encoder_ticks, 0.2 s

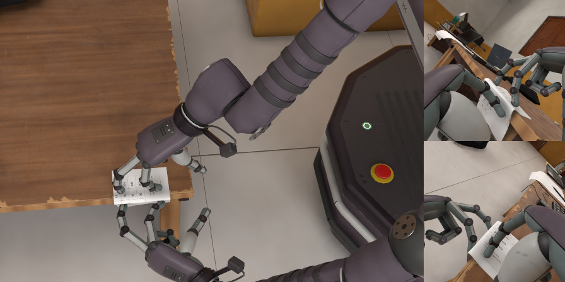R joints -46 86 -32 81 3 -6 25, 667 75 309, 0 0 -100, 97 24 0, 107, tips 16 -37 131, 21 51 140, 3 119 141, -8 24 71, -22 27 64. L joints 44 110 28 46 -124 -64 96, 663 109 271, 1 -100 -9, -97 2 -25, 108, tips 16 37 131, 21 -51 140, 3 -120 140, -8 -24 71, -21 -27 64. Torso joints 153. Camera 730 756 1400, -13 -57 -81, -99 13 6
1528,3027,1686,2974,2086,1975,2332,107,16,-37,131,21,51,140,3,119,141,-8,24,71,-22,27,64,2551,3300,2370,2567,638,1322,3139,108,16,37,131,21,-51,140,3,-120,140,-8,-24,71,-21,-27,64,153

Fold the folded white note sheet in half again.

1534,3022,1695,2973,2078,1985,2329,108,16,-38,131,21,53,141,4,121,141,-8,24,71,-22,27,64,2558,3286,2373,2593,636,1330,3132,109,16,37,132,21,-53,141,5,-120,140,-8,-23,72,-21,-27,64,152
